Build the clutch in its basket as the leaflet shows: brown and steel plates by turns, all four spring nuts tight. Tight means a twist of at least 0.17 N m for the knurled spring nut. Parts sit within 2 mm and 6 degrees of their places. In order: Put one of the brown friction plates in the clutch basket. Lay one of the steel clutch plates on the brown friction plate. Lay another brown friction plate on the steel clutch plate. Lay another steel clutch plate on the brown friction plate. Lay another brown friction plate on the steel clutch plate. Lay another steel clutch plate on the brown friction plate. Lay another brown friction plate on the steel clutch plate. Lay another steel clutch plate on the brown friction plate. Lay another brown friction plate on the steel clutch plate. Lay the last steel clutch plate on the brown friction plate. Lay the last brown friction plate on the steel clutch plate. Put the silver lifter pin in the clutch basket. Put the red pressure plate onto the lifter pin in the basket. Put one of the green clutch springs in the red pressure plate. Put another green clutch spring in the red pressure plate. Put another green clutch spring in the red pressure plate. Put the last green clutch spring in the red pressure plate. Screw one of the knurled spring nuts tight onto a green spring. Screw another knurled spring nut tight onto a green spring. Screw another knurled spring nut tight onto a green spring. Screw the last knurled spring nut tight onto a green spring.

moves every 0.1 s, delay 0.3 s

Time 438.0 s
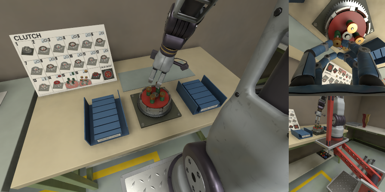C549 R517594356478597508468500405019t519483647i518518647m482507643r482493643e542468284 E481549

R500506499
R500506500
R501506500
R501505500
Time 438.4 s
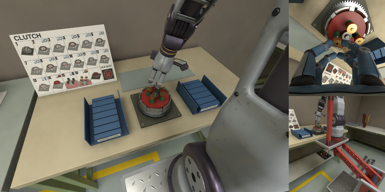C549 R517595356479598507467500406019t519483647i518518647m482507643r482493643e542468285 E481549

R500505500
R500505500
R500503500
Rt500509497i500487496m500498500r500502500
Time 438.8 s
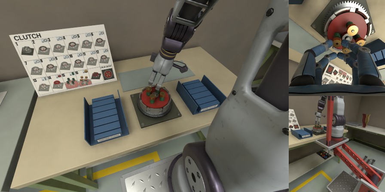C549 R518598356479598507467500406019t519483647i518518647m482507643r482493643e541468287 E481549

Rt500511496i500485495m500496499r500504499
Rt500513495i500482494m500494498r500506498
Rt500514494i500480492m500492496r500508496
R500501501500508500500t500516493i500478491m500490495r500510495
R501501501500522500500
R502501501500534500500t500515494m500491496r500509496
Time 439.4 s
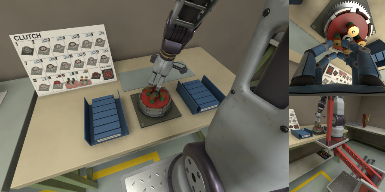C549 R518599356479598507467500406018t519484647i518518647m482506643r482494643e541468288 E481549

R503501502500540500500
R503501502500542500500
R504501502500542501500
R504501501500541501500
